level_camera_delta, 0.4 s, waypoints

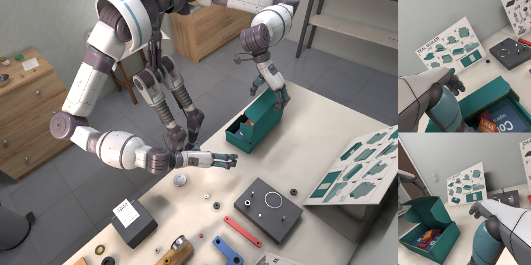R -13 820 573, 51 55 66, 83 -11 -55, 119, tips 21 -35 139, 30 151 139, 5 151 140. L 203 690 721, -10 99 8, -74 -13 66, 100, tips 21 2 153, 30 -118 155, 6 -118 155. Base. Camera 907, -8 77 63, 99 10 0

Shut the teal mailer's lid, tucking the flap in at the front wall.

R585541556518516502500t500496494i500505496m500505495 L499512502t500500500i500500500m500499500 B500500500
